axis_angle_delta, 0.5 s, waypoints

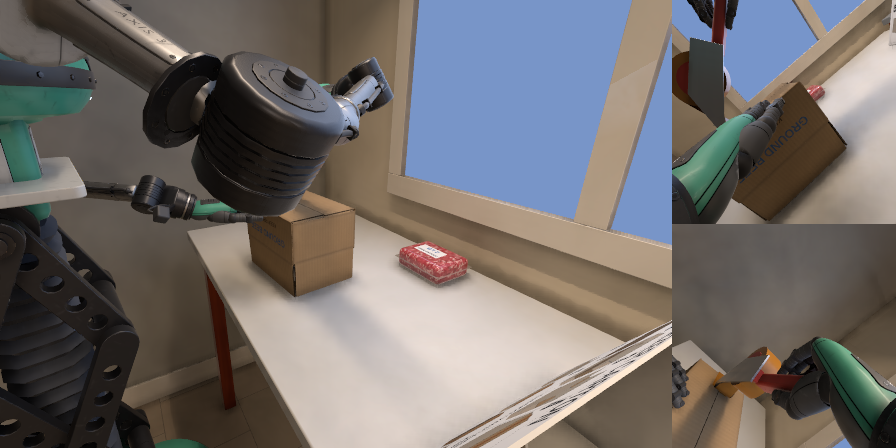R 487 -39 372, 27 60 -75, -3 79 62, 16, tips 15 32 124, 19 64 125, 3 63 125, -12 55 121, -28 60 109. L 347 41 125, 44 -15 -88, -83 29 -47, 32, tips 55 -104 74, 27 -146 94, 4 -156 99, -18 -147 95, -40 -124 83. Base. Camera 39 -647 435, 61 72 -34, 77 -64 1

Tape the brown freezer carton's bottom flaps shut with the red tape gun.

right position: -0.5 -7.9 -1.5; rotation: 0.98 -0.17 -0.08 1.5; gripper: 0.1; thumb: -0.2 3.1 -1.4; index: 0.1 -2.4 -0.9; middle: 0.1 -1.2 -0.5; ring: 0.1 -0.3 -0.1; little: 0.0 0.0 0.0
left position: -0.1 0.0 -0.7; rotation: 0.15 0.99 0.00 1.7; gripper: 1.5; thumb: 0.0 0.0 0.0; index: 0.1 0.6 0.7; middle: 0.0 0.7 0.8; ring: 0.1 0.6 0.7; little: 0.0 0.4 0.5
base: 0.0 0.0 0.0
